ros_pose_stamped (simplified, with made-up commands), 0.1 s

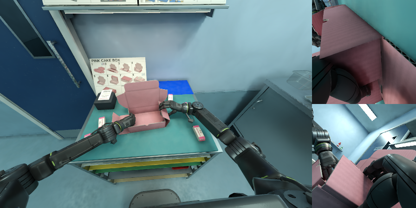R 540 -91 954, 12 80 -58, 8 58 81, 67, tips 13 -8 104, 18 69 105, 4 72 105, -10 75 102, -23 68 92. L 545 121 899, 86 10 -51, -11 99 1, 0, tips 8 -33 103, 17 -43 104, 5 -43 106, -11 -43 101, -23 -42 91. Base. Head -5 46. Camera 130 -10 1452, 69 -6 -72, -9 -100 0
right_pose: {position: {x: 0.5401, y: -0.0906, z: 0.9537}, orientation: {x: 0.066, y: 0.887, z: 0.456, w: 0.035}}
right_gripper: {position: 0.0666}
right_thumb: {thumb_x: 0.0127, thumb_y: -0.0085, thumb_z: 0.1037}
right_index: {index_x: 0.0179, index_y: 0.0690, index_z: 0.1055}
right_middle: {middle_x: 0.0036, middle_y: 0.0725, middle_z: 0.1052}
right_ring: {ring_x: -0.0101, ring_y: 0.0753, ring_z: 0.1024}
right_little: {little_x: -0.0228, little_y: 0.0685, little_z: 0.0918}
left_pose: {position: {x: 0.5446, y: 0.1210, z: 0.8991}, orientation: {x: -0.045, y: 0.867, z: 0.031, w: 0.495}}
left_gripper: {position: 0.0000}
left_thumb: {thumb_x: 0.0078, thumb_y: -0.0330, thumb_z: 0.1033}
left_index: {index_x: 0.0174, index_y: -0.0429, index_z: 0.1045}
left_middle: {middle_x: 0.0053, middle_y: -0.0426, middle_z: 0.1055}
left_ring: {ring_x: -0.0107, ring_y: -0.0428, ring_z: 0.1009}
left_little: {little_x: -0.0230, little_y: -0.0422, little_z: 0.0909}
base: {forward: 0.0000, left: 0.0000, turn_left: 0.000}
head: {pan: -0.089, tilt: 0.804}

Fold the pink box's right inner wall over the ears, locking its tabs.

right_pose: {position: {x: 0.5414, y: -0.0891, z: 0.9533}, orientation: {x: 0.067, y: 0.885, z: 0.459, w: 0.034}}
right_gripper: {position: 0.0514}
right_thumb: {thumb_x: 0.0141, thumb_y: 0.0020, thumb_z: 0.1057}
right_index: {index_x: 0.0178, index_y: 0.0665, index_z: 0.1055}
right_middle: {middle_x: 0.0036, middle_y: 0.0699, middle_z: 0.1052}
right_ring: {ring_x: -0.0101, ring_y: 0.0738, ring_z: 0.1024}
right_little: {little_x: -0.0229, little_y: 0.0691, little_z: 0.0919}
left_pose: {position: {x: 0.5475, y: 0.1214, z: 0.8906}, orientation: {x: -0.042, y: 0.851, z: 0.027, w: 0.524}}
left_thumb: {thumb_x: 0.0184, thumb_y: -0.0705, thumb_z: 0.0794}
left_index: {index_x: 0.0160, index_y: -0.0241, index_z: 0.0941}
left_middle: {middle_x: 0.0040, middle_y: -0.0308, middle_z: 0.0986}
left_ring: {ring_x: -0.0101, ring_y: -0.0395, ring_z: 0.0996}
left_little: {little_x: -0.0229, little_y: -0.0421, little_z: 0.0909}
head: {pan: -0.092, tilt: 0.803}
